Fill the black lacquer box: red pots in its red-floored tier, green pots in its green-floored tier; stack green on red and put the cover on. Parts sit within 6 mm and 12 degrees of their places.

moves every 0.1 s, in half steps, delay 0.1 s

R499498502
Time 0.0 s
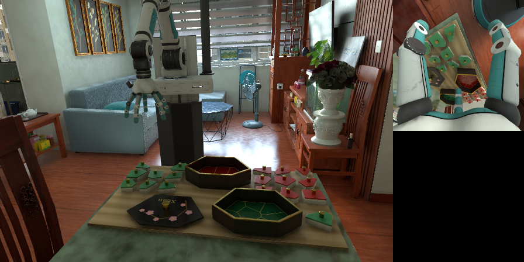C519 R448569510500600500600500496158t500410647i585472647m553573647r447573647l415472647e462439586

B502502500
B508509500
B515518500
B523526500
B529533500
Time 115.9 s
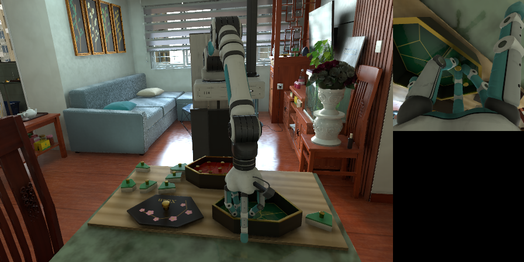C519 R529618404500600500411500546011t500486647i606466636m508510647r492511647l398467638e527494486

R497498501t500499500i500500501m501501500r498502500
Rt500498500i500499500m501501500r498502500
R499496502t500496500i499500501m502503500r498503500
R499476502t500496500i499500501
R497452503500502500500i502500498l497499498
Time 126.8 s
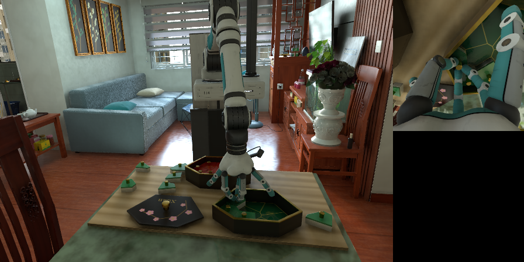C519 R527618427500600500461500408011t500486647i602467638m508511646r492510646l397467638e526476493

hold
hold
Rm499499499r501498499l497499498
Rt500501500m500499500r500499500l499500499
R497496503t500499500m500501500r500501500l501500500
Rm500501500r500501500l501500501
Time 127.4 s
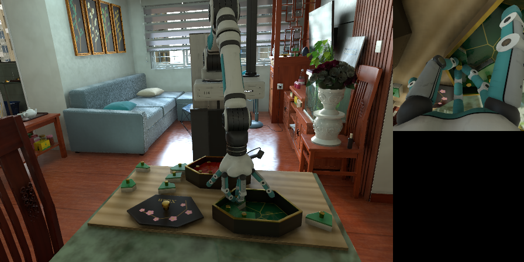C519 R528618427500600500461500408012t500486647i602467638m509512646r492510647l396467637e526477493

R499498502t500499500m501501500r500501500l503501502
Rt500498500r499501500
Rm501501500l501501501
Rt500497500l501500501
R497486501m500500499
R499464504m499499500l499500500
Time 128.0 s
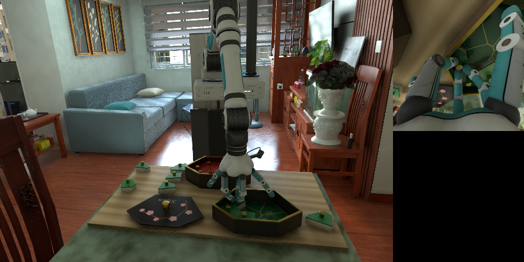C519 R527618427500600500461500408015t500485646i602467638m510513646r491512647l398467639e526477493

R492442506499496502500i503499498r499501500l495499496
R478428509499488502500i507498495m500500501l493498495
R457432519500476500500t500501500i508497494l495498496
R435450528501462498500i507498494r500501500l492497493
R415470536500452500500
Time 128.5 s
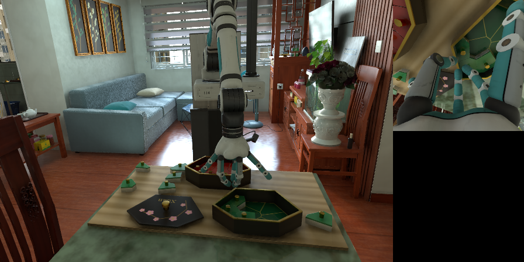C519 R523603429500600500471500404017t500483647i608465633m509513647r490513647l394466636e523466500

R401488542500444500500i503499497l494498495
R396496544502438501500
R393498546502436501500
R393498546500436500500i503499497
R393500547499436502500l498499498
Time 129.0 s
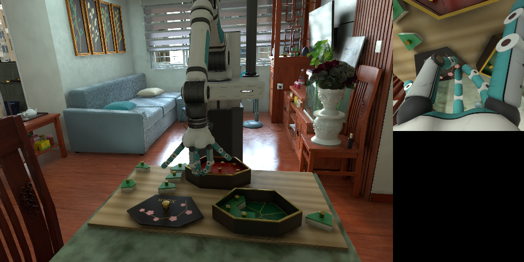C519 R496599440500600500525500403017t500484646i611464631m510513647r490513647l388464630e510460506

R393498547499436502500
R393498546500436500500
R395498546501438503500l500500499
R395498546501438503500
R394498544499436502500
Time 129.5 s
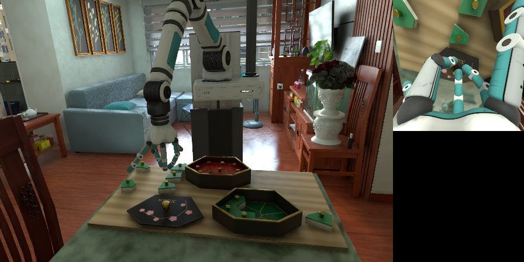C519 R466600453500600500576500435017t500484646i611464631m510513647r490513647l387463629e495459512

R393498546500436500500
R402498544500440500500l500500501
R412498539499446502500
R432498531501458503500l500500501
R454498522501470503500
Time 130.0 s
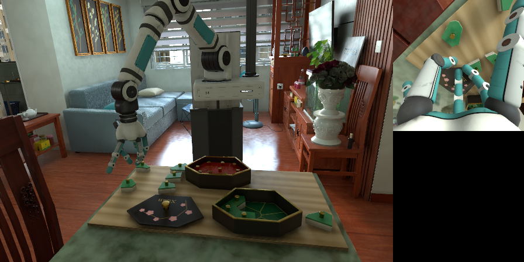C519 R438599464501600499599499487017t500484646i611464631m510513647r490513647l387463629e481462518

R473498512499482502500
R487498508499492502500l499500499
R496498505500496500500
R499498502
hold
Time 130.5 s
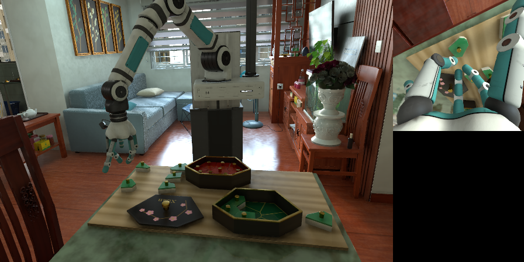C519 R431600468500600500600500503017t500484646i611464631m510513647r490513647l389464631e478463520

hold
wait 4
R504498501
hold
hold
hold
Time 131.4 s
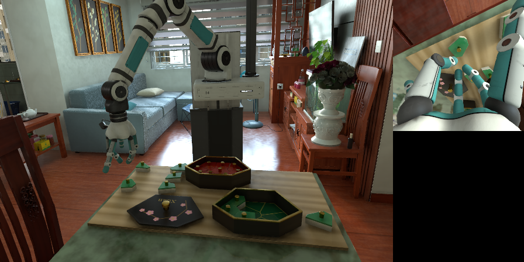C519 R431600468500600500600500503017t500484646i611464631m510513647r490513647l389464631e478463520

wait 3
R501518504t500498500m501502500r499502500
R500540506
R498560506
R499568504
R501562504
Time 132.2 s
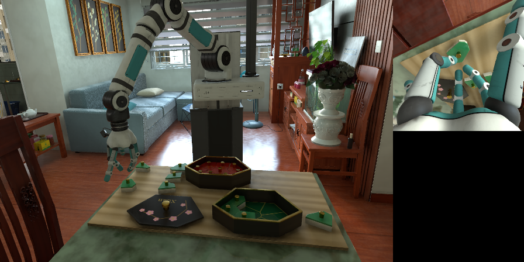C519 R430610468500600500600500503020t500482647i611464631m510515647r490515647l389464631e475468517

R501546503
R501528503
R501516503
hold
hold
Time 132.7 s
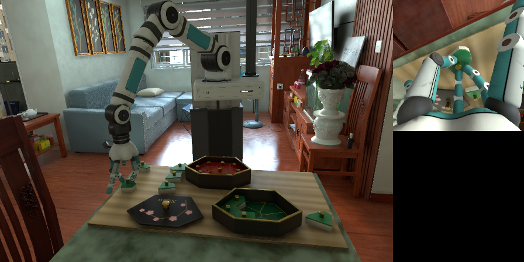C519 R430620468500600500600500503021t500482647i611464631m511515647r489515647l389464631e472476514

hold
R502500501t500503500i502499498m498497500r502497500
Rt500505500m497495500r503495500
R501500503t500505500m497495500
Rt500505500m496495499r503495499
Rt500501500r501499499
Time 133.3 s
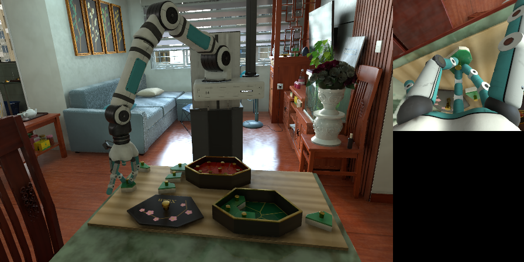C519 R430620468500600500600500503012t500486647i613463629m508511647r491512647l389464631e472476514

Rt500503498i499501501m498497498r503497498l500500499
Ri497501503l502500501
R502496501i496502504l503501502
R502490501i496501503r502497498l501500501
R502482501l499500499
R501470503
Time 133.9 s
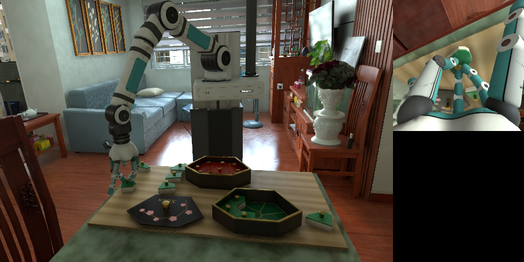C519 R430620468500600500600500503011t500486647i609465633m508510647r492511647l395466636e472476514

R501448503t500504498i496501503l499500499
R504432501i495502504l502501502
R517434493499508502500l504501503
R534446487500522500500l503501502
R558466474500538500500l500500499
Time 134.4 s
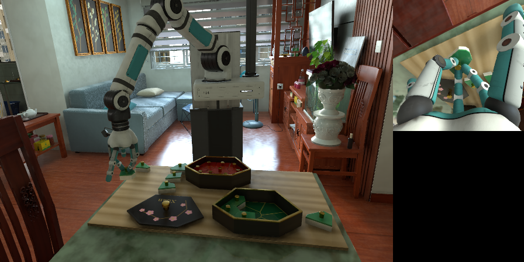C519 R432606468500600500600500501011t500486647i603467637m508510647r492511647l395466636e477466518

R581484462500552500500l501500500
R600494454500562500500l502501501
R608496451500570500500
R613498450501572498500
R613498448499574497500
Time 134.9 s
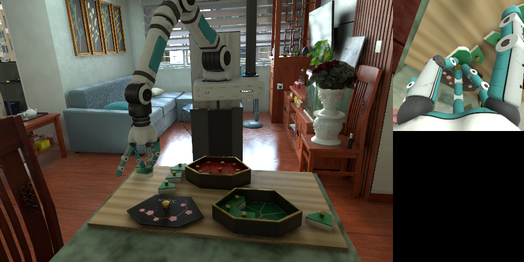C519 R455602457499600500587501451011t500486647i602467638m508510647r492511647l398467637e489461513

R613498450498574499500
R611498449498574499500
R611498449499574497500
R611498449501572498500
R611498448500574500500
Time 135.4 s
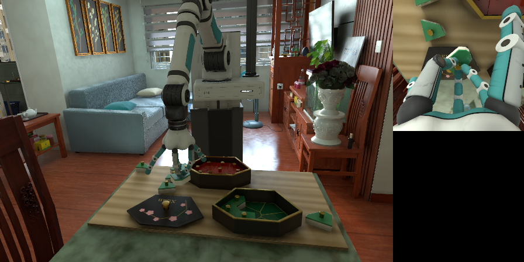C519 R486602442499600500534500406011t500486647i602467638m508510647r492511647l398467638e505461506

R616500447498576499500
R618498448498576499500
R616498447499576497500
R608498451499572497500
R595498457498564499500
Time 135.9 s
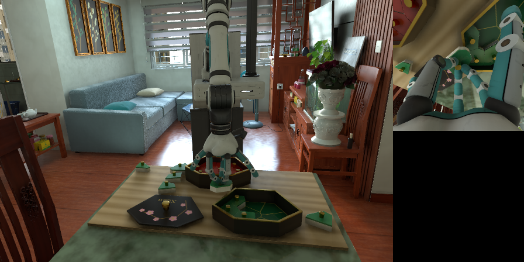C519 R519602427499600500464500407011t500486647i602467638m508510647r492511647l398467638e522467499

R573498466498550499500
R548498478499534497500
R525496488499520497500
R513498494498510499500
R505498498498504499500
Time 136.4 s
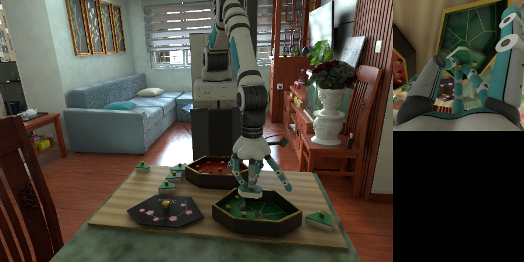C519 R537602419499600500429500430011t500486647i602467638m508510647r492511647l398467638e531472496

hold
R499496502
Rr501498499
hold
R497498501500502500500
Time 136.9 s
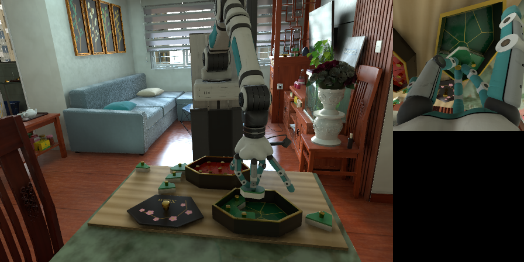C519 R538602418500600500428500431011t500486647i602467638m508510647r492511647l398467638e531472496

hold
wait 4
R497498503
hold
hold
R497498501
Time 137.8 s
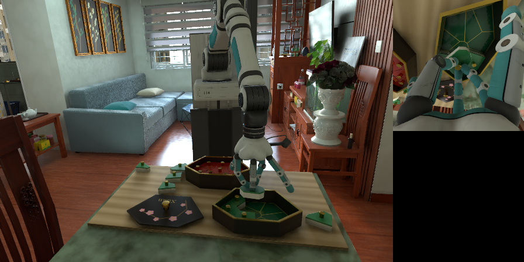C519 R538602418500600500427500432011t500486647i602467638m508510647r492511647l398467638e531472495

R498506499
R498518499
R500528500
R499532502
R497536501
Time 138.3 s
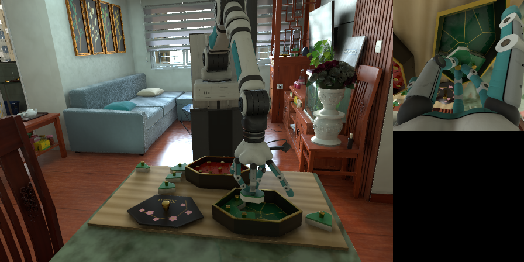C519 R538606418500600500427500432011t500486647i602467638m508510647r492511647l398467638e531475494

R497540503
R493530502
R487518502
R487512500
R493512502
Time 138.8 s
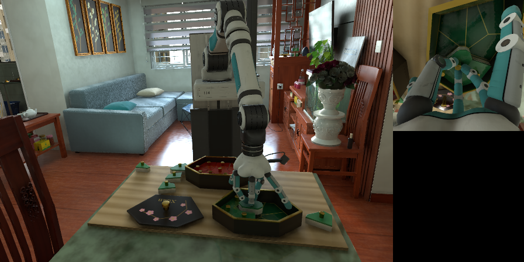C519 R536615418499600500427500432011t500486647i602467638m508510647r492511647l398467638e531481491

R497508503500502500500
R497504501
R497502501
hold
hold
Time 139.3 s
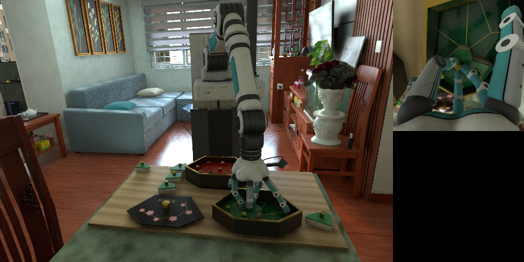C519 R536618418499600500426500432011t500486647i602467638m508510647r492511647l398467638e530483490

R499496502t500503498m499499499
Rt500501500r500499500
Rt500499500m501500500r500501500
hold
Rt500499500m501501500r499501500
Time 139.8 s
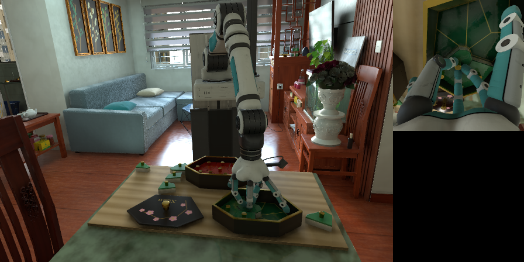C519 R536618418499600500426500432012t500486647i602467638m508511647r491511647l398467638e530483490

Rt500499500r499501500
R497494501t500497500m502503500r498503500
R497476501t500496500m502503500r498503500
R497454503t500498500i505498496m502504500l495498497
R488436511501504498500i507497494m501502500l493497495
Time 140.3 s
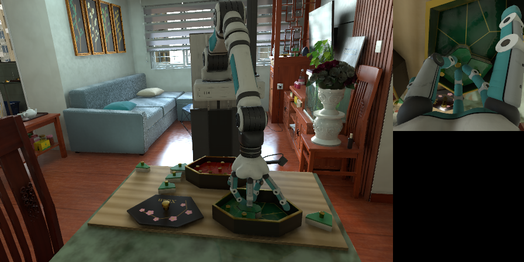C519 R536614418499600500426500432020t500482647i602467638m510513647r489514647l398467638e530481491

R473428518501512498500i508497493l492497494
R451438532500520500500i506498495l494498495
R434458545500528500500i504499496l496499496
R416478553500536500500i503499498
R405492560500542500500l499500499
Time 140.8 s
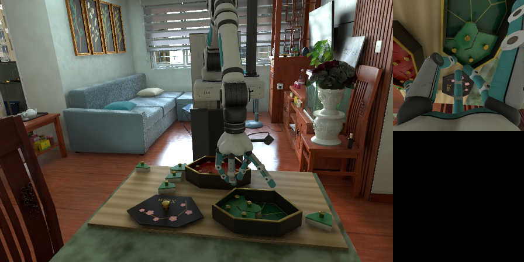C519 R523600426500600500415500447021t500482647i611464630m511515647r489515647l389464631e525467499

R402498563502544501500l496499496
R401498565502544501500l496499496
R399500565500544500500
R400498563500544500500l498499498
R402498563502542501500
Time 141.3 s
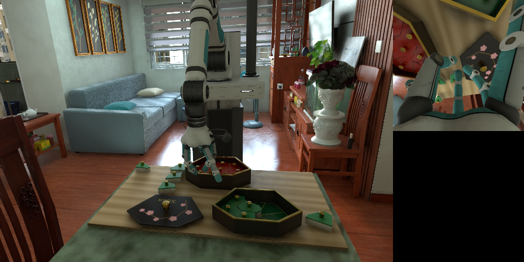C519 R496599443501600500401501487021t500482647i613463629m511515647r489515647l391465632e511459506

R404498564501542503500
R412500558499538502500l496499496
R423498550500534500500
R442498539502526501500
R462498525501516503500
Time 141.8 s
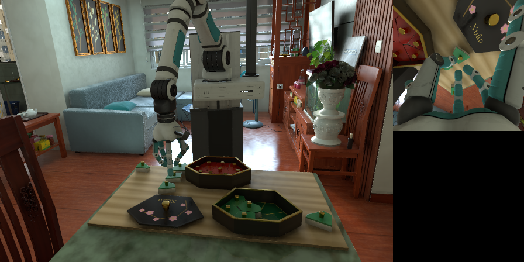C519 R472599458501600500403501523021t500482647i613463629m511515647r489515647l390464632e499456514

R480500514499508502500
R491498507500504500500
R496498505
hold
hold
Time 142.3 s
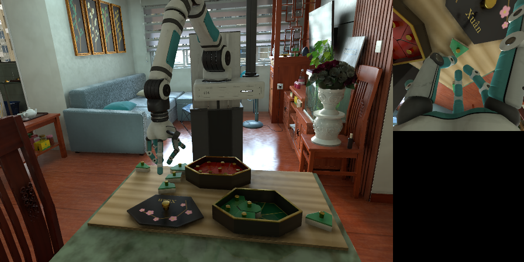C519 R468599461500600500404500529021t500482647i613463629m511515647r489515647l390465632e496456516

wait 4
R502498501
hold
hold
hold
R501520503
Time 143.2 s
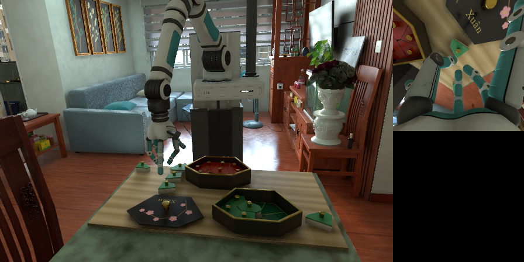C519 R468599460500600500404500529021t500482647i613463629m511515647r489515647l390464632e496456516

R501542503500498500500
R502560501500496500500
R502568501500496500500
R501562503
R501548503
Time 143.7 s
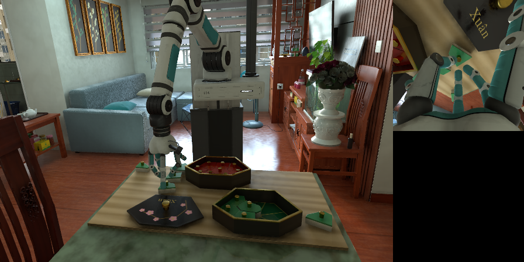C519 R468614461500600501404500527021t500482647i613463629m511515647r489515647l390465632e493463509

R499530502
R499516502
hold
hold
hold
R501500503t500504500m497497500r503496500l497499497
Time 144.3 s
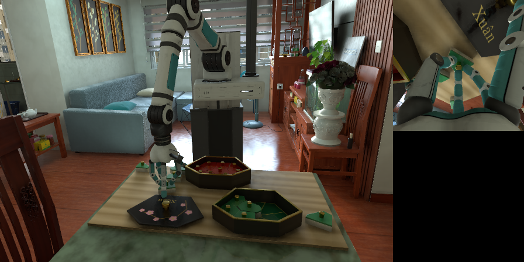C519 R468620461500600500404500527021t500482647i613463629m511515647r489515647l390465632e491469506

Rt500506500m496495500r504495500
R499500502
Rt500506499m496495499r504495499
Rt500502499m498498499r502498499
Rt500504497i498501502m497497497r503496497l500500499
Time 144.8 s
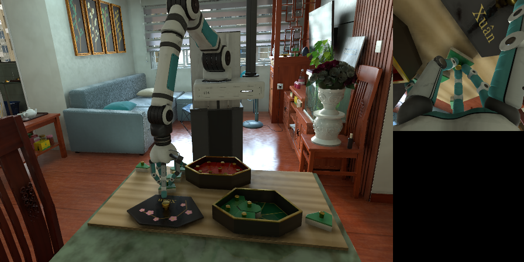C519 R468620461500600500404500527011t500487648i613463629m508511648r492511648l389464631e491469506

Ri496501503l501500501
R502496501i495502504m498497498l502500502
R502490501t500504498i495502504r502497498l501500501
R499482502i494502504l501500501
R499472502
